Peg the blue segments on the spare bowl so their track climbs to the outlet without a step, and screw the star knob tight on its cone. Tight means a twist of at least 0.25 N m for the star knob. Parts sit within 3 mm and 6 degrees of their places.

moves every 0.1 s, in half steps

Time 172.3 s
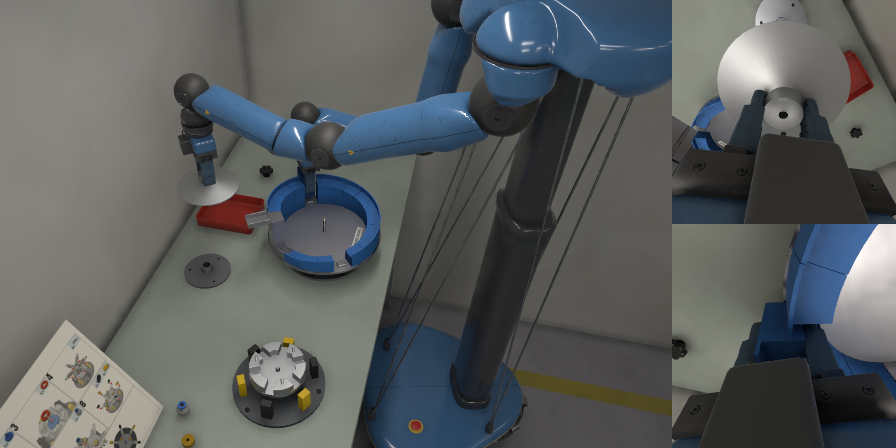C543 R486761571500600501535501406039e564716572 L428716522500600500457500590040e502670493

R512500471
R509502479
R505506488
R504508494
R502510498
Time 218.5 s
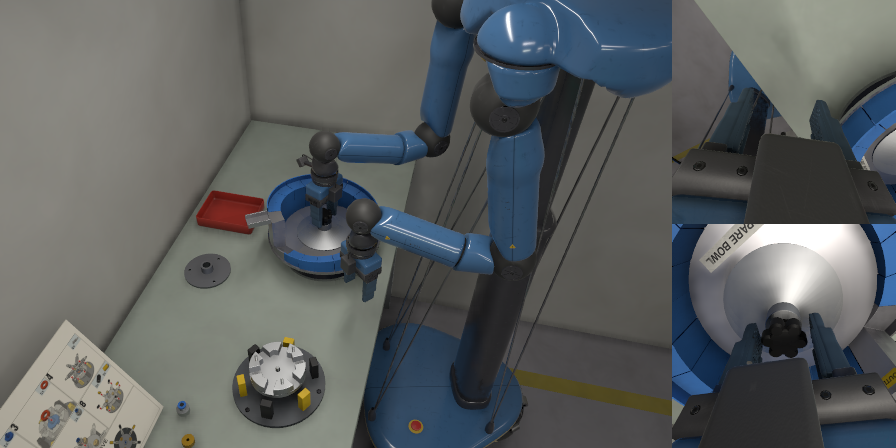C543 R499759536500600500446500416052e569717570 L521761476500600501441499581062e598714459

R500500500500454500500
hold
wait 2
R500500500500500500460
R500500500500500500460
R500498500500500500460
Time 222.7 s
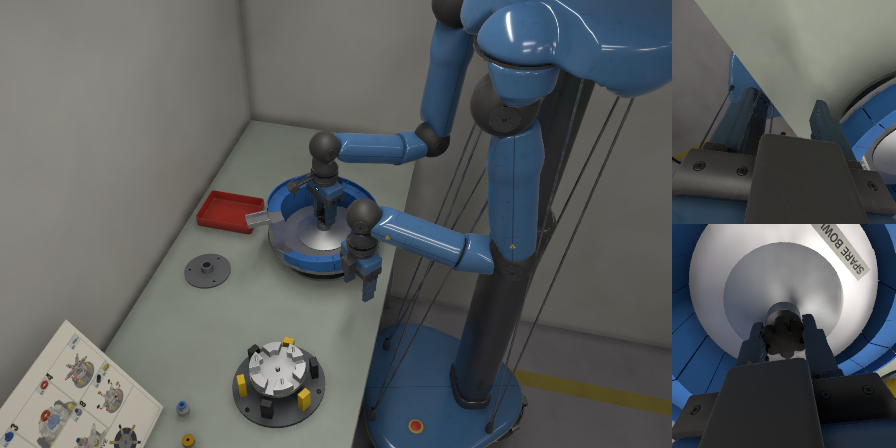C543 R499759536500600500563500422039e569717570 L521761476500600501441499581062e598714459

R500500500500500500514
R500500500500500500513
hold
hold
R500500500500494500500
R500500500500468500500
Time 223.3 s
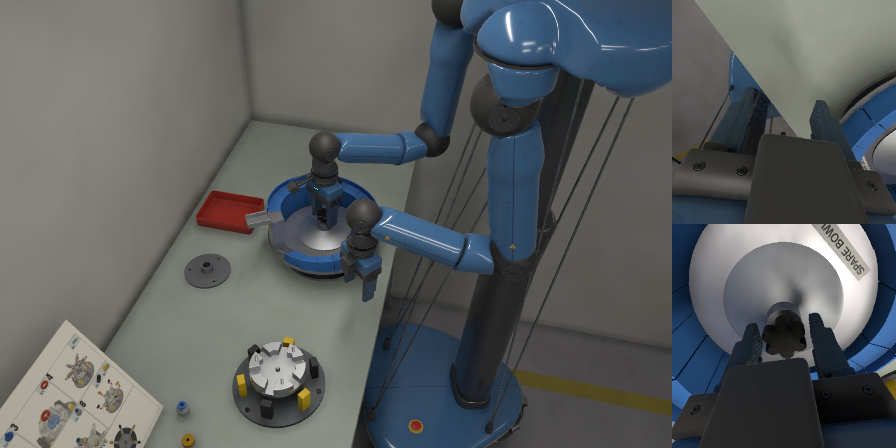C543 R499759536500600500564500424052e569717570 L521761476500600501441499581062e598714459

R500500500500438500500
R500500500500414500500
R500500500500404500500
R500500500500400500500
R500500500500400500500
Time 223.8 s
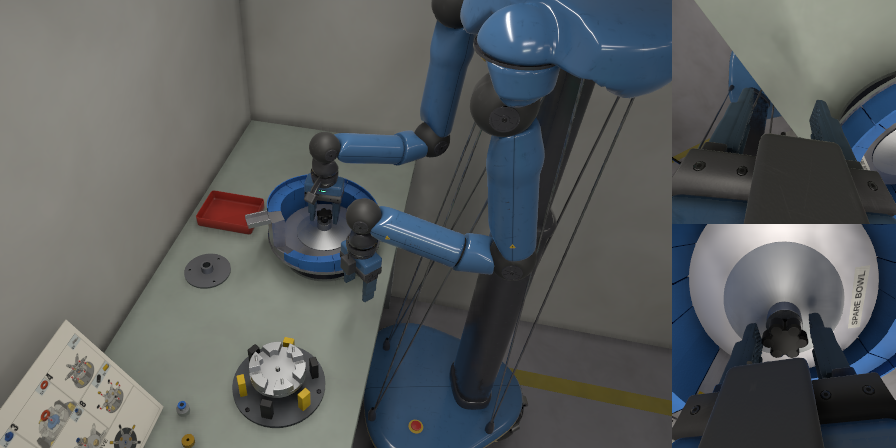C543 R499760536500600501600500492052e569717570 L521761476500600501441499581062e598714459

R500498500500400500500
R500498500500398500500
R500500500500398500500
R500500500500400500500
R500500500500400500500
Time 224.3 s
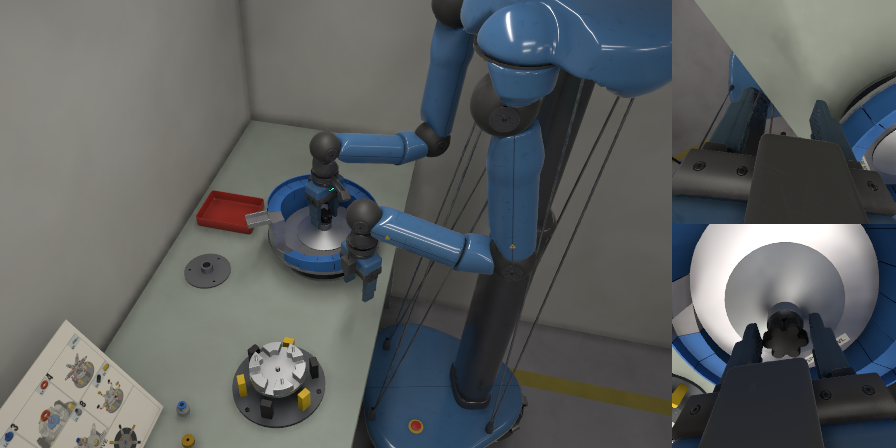C543 R499759536499600500563500578052e569717570 L521761476500600501441499581062e598714459

R500500500500398500500
R502500500500398500500
R502500500500400500500
R500498500502400500500
R500498500502400500500
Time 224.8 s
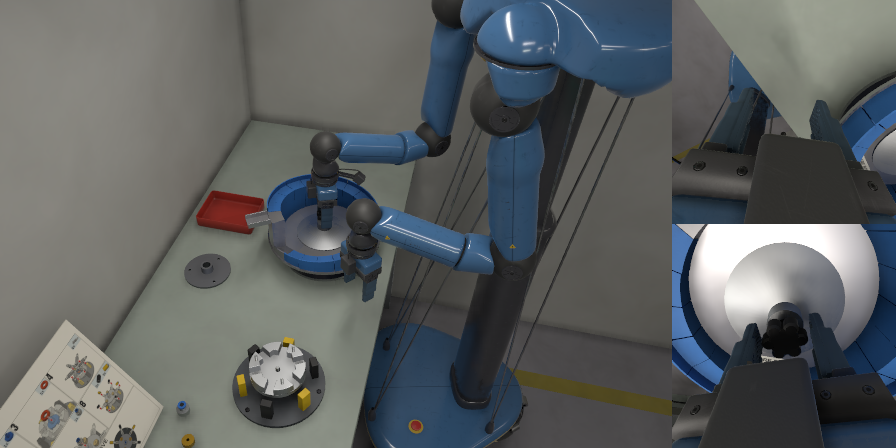C543 R499759536499600500472500596052e570717570 L521761476500600501441499581062e598714459

R500500500500398500500
R500500500500398500500
R500500500500400500500
R500500500500400500500
R500500500500398500500
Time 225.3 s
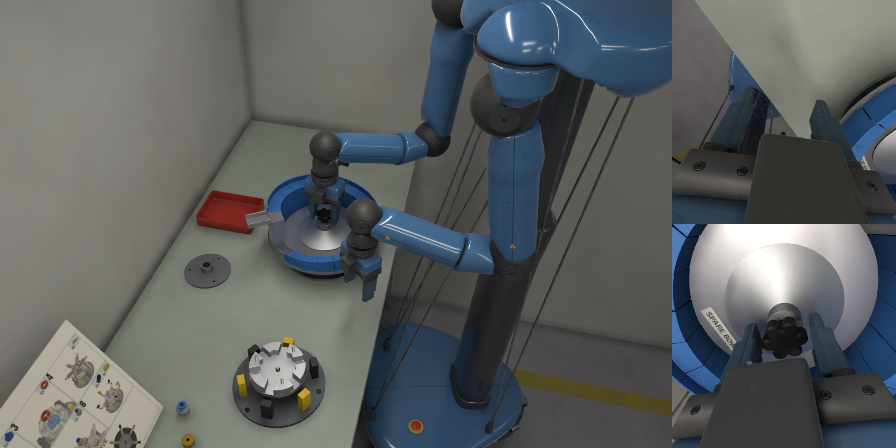C543 R499760536500600500405500531052e569717570 L521761476500600501441499581062e598714459

R500498500500398500500
R500498500500400500500
R500500500500400500500
R500500500500400500500
R500500500500400500500
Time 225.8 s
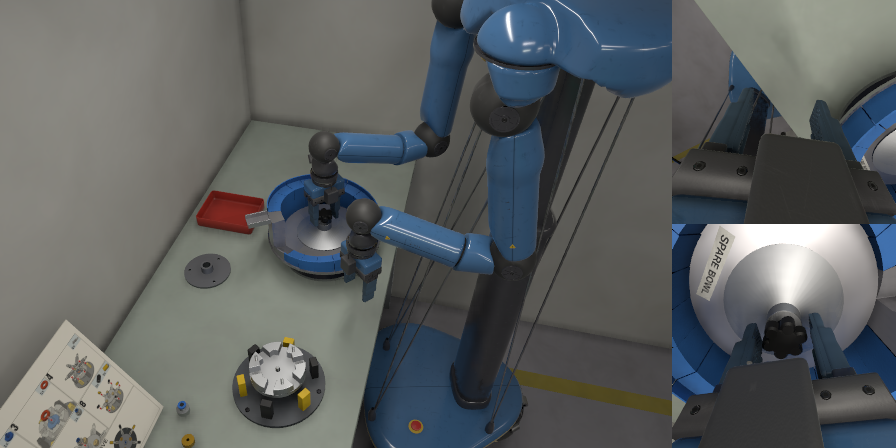C543 R499759536501600500420500439052e569717570 L521761476500600501441499581062e598714459

R500500500500410502500
R500500500500424502500
R502500500500454500500
hold
hold
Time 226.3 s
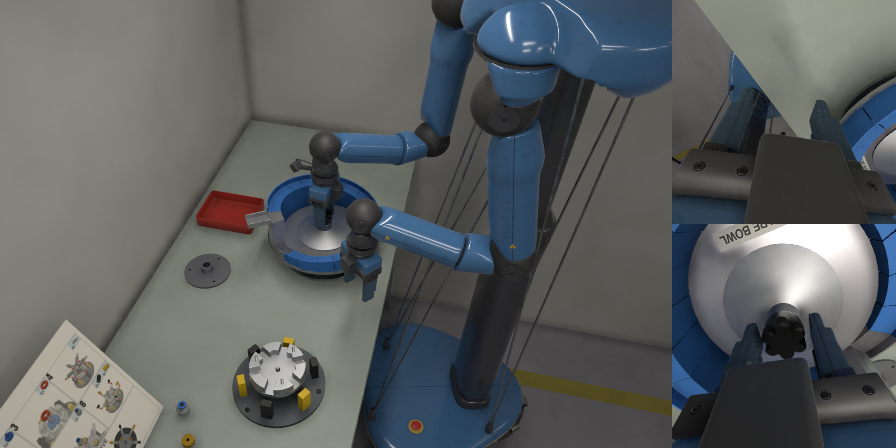C543 R499760536500600500465500406052e569717570 L521761476500600501441499581062e598714459

hold
R500498500500500500460
R500498500500500500460
R500500500500500500460
R500500500500500500460
R500500500500500500461
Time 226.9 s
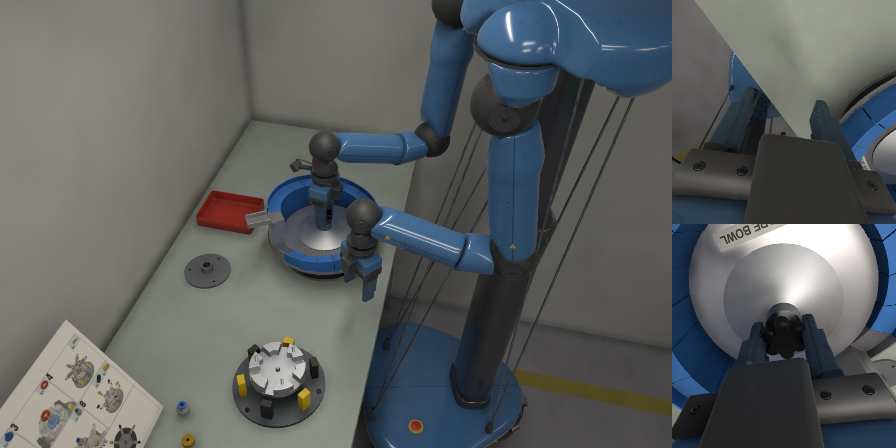C543 R499759536500600500465500406039e569717570 L521761476500600501441499581062e598714459

hold
R500500500500518500500
R500500500500550500500
R500500500500576500500
R500500500500592500500
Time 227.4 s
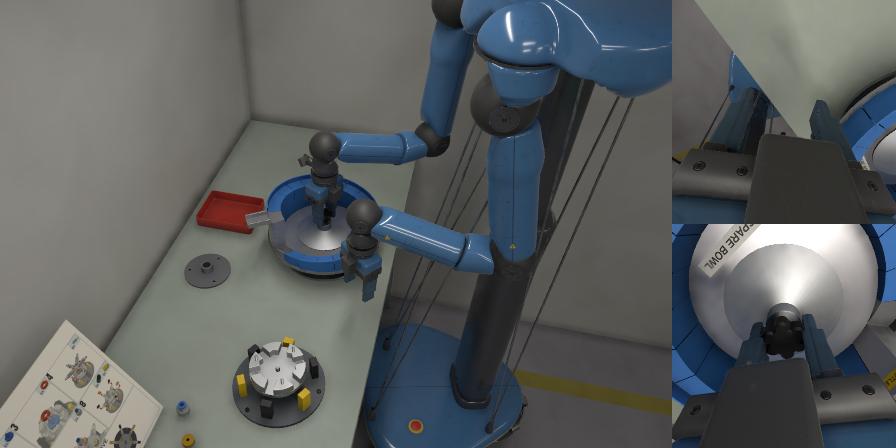C543 R499759536500600500429500430039e569717570 L521761476500600501441499581062e598714459

R500500500500600500500
R500500500500602500500
R500500500500602500500
R500500500500602500500
R500500500500602500500
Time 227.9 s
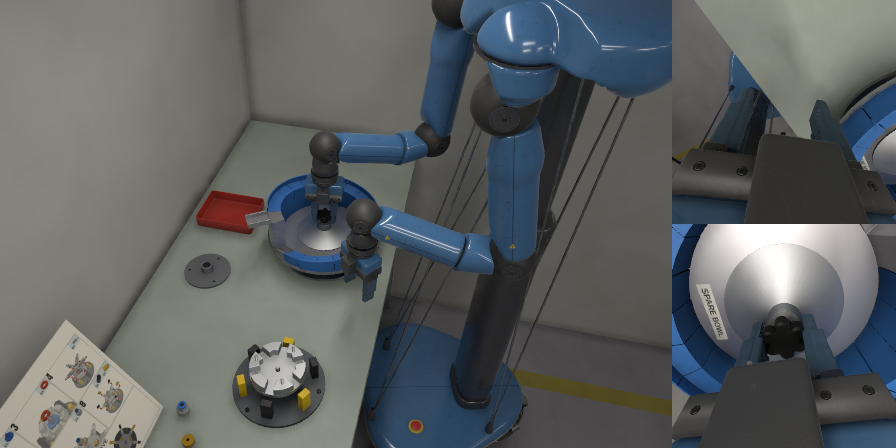C543 R499760536500600500402500520039e569717570 L521761476500600501441499581062e598714459

R500500500500602500500
R500500500500602500500
R500500500500602500500
R500500500500602500500
R500500500500602500500
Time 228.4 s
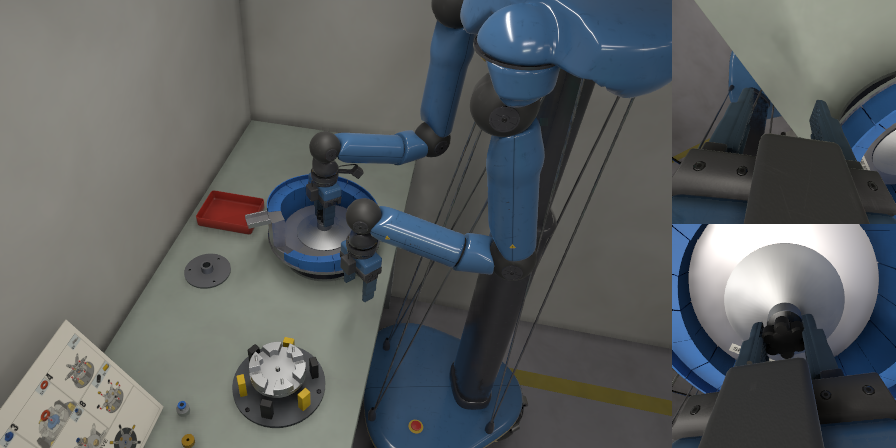C543 R499760536500600500461500592039e569717570 L521761476500600501441499581062e598714459

R500500500500602500500
R500500500500602500500
R500500500500602500500
R500500500500602500500
R500500500500602500500
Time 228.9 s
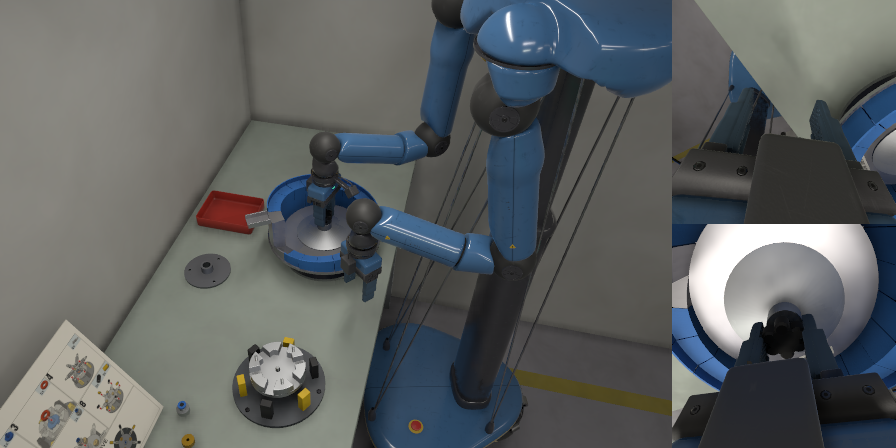C543 R499760536500600500555500584039e569717570 L521761476500600501441499581062e598714459

R500500500500602500500
R500500500500596500500
R500500500500586500500
R500500500500564500500
R500500500500532500500
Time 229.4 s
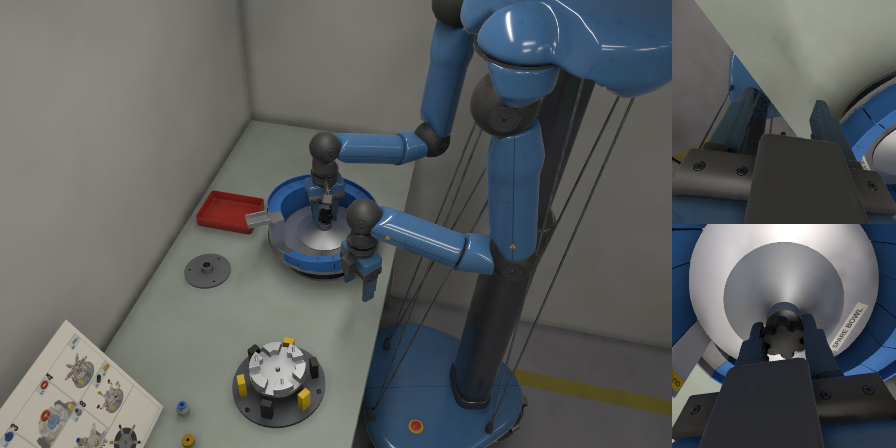C543 R499760536500600500597500526039e569717570 L521761476500600501441499581062e598714459

hold
hold
R500502500500502500524
R498504500
R498504500500500500500
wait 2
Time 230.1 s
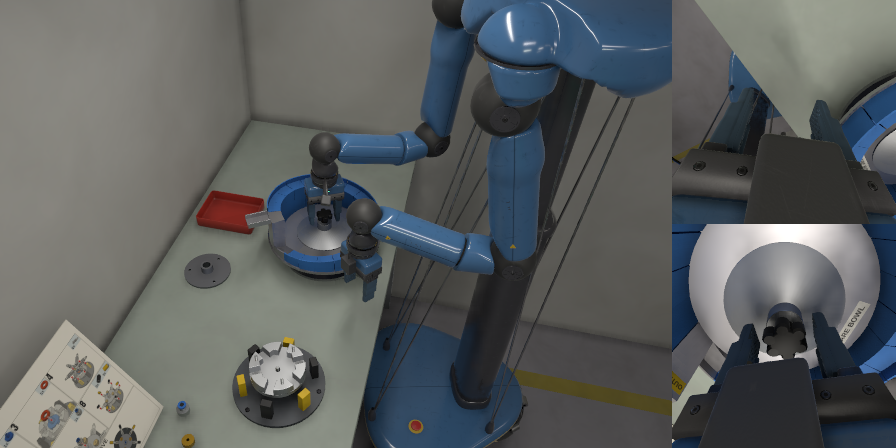C543 R499760536500600500597500525063e569717570 L521761476500600501441499581062e598714459

R500496502
R500478504
R495458510500502504500
R478442533497504510500
R461436560495510514500
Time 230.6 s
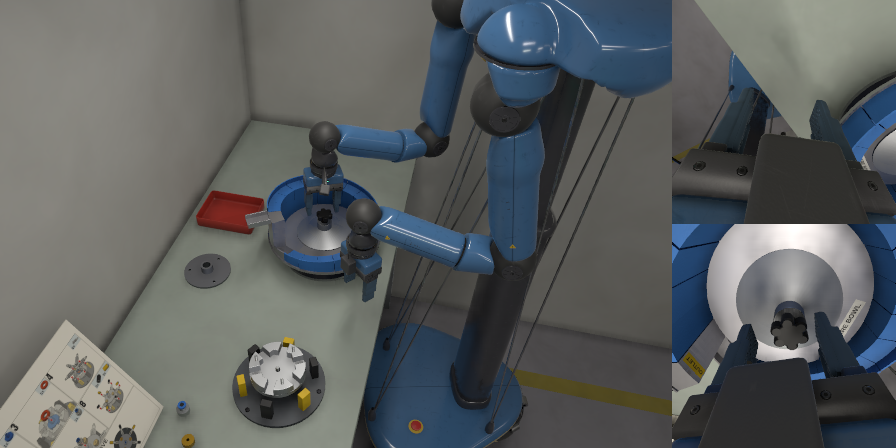C543 R496752539496600499597504524063e569717570 L521761476500600501441499581062e598714459

R448448583497522512500
R441466597498534508500
R439482603498542504500
R439490603498548502500
R439494603500548502500
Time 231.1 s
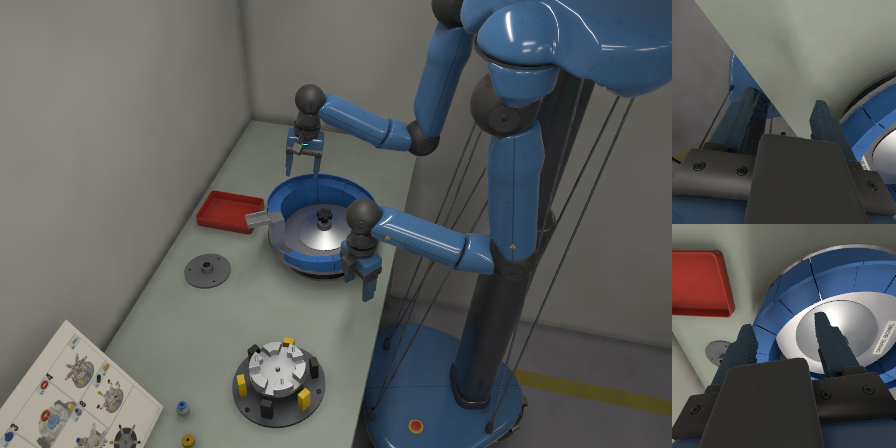C543 R481743565489599498599511491063e561716571 L521761476500600501441499581062e598714459

R441500605500546500500
R445516601500540494500
R449536593499532488500
R462560570499518486500
R476576545499508486500
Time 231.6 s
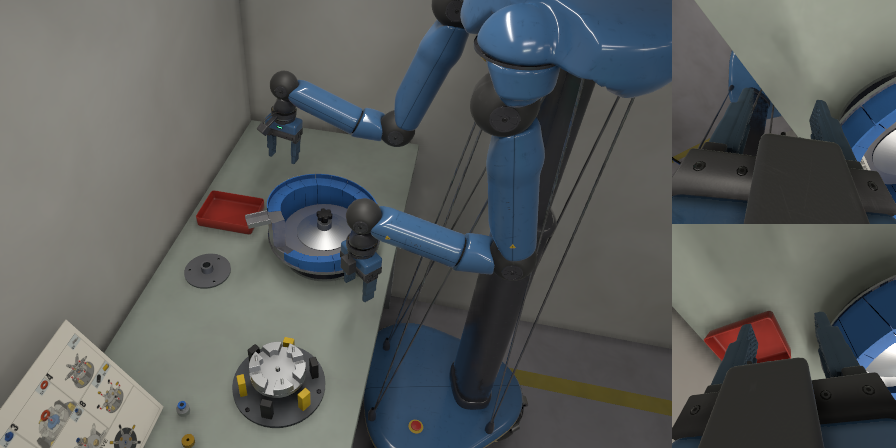C543 R467751590496600500592503460063e545713576 L521760476500600501441499581062e598714459

R489566523
R496542508502500498500
R500522502
hold
hold
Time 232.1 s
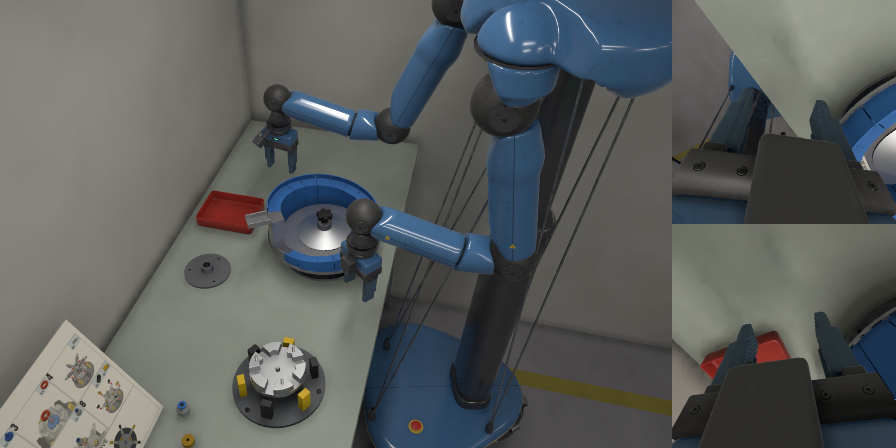C543 R466761594500600500591500459063e543712578 L521760476500600501441499581062e598714459

hold
R500500500
hold
hold
hold
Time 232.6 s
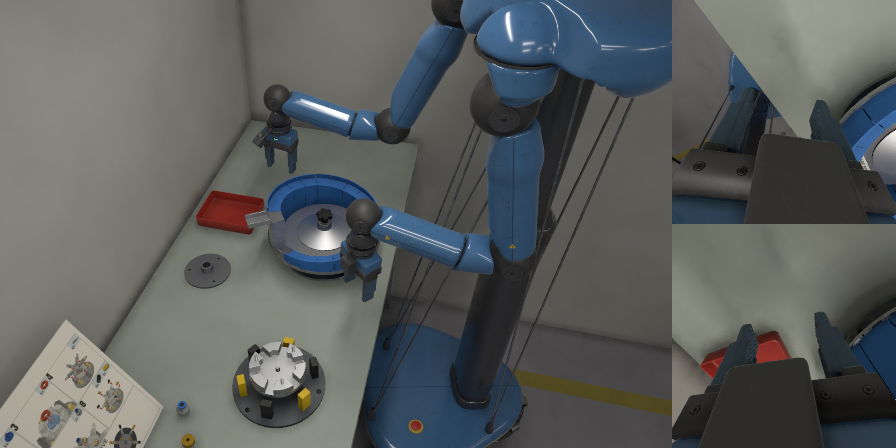C543 R466761594500600500591500459063e543712577 L521761476500600501441499581062e598714459

hold
hold
hold
hold
hold
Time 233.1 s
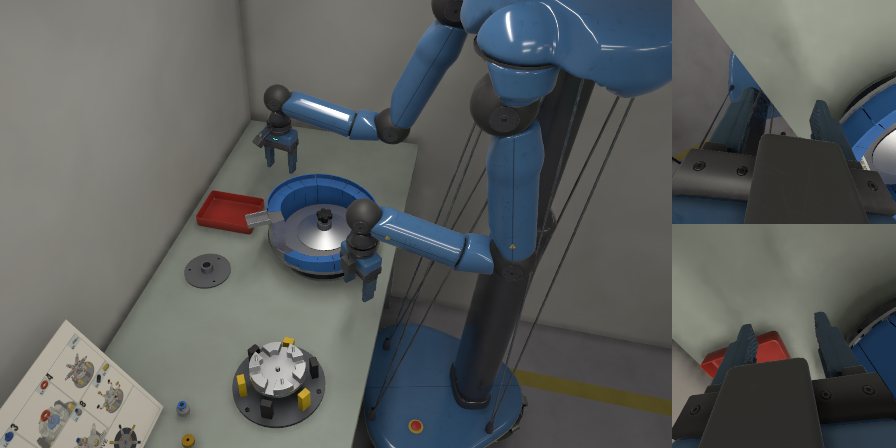C543 R466761594500600500591500459063e543712577 L521761476500600501441499581062e598714459

hold
hold
hold
hold
hold
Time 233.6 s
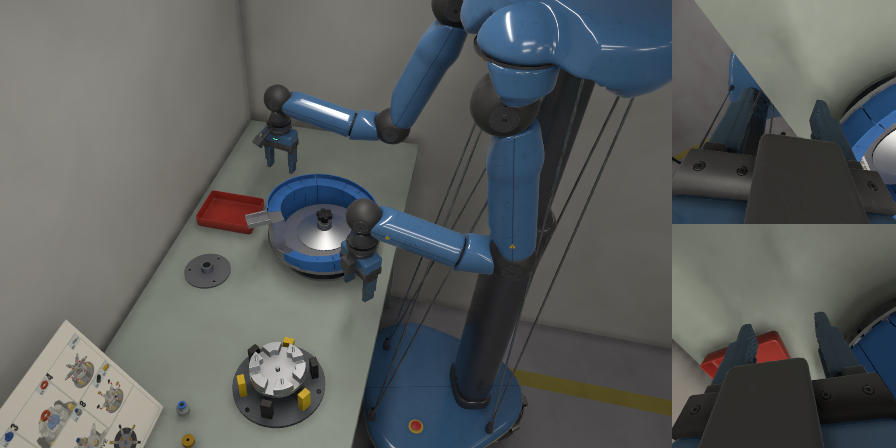C543 R466761594500600500591500459063e543712577 L521761476500600501441499581062e598714459

done
